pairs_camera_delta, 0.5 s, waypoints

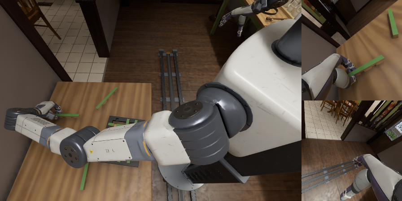R 442 -396 782, -3 51 86, -64 -67 38, 96, tips 15 -12 123, 21 106 124, 4 106 125, -13 107 122, -28 104 102. L -499 79 750, -3 51 86, 6 86 -51, 8, tips 15 -37 123, 23 -60 125, 6 -61 124, -10 -42 57, -21 -40 52. Base. Camera 733, 3 -51 -86

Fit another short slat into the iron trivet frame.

R: position x=+0 y=+0 z=+0 | L: position x=-1 y=-13 z=-25 rotation rx=+0.0 ry=+0.1 rz=+0.0 grip=-8 thumb thumb_x=+3 thumb_y=-21 thumb_z=-9 index index_x=-2 index_y=+14 index_z=-5 middle middle_x=-1 middle_y=+10 middle_z=-4 ring ring_x=+0 ring_y=-1 ring_z=-2 little little_x=+0 little_y=-1 little_z=-1 | base forward=+0 left=+0 turn_left=+0.0
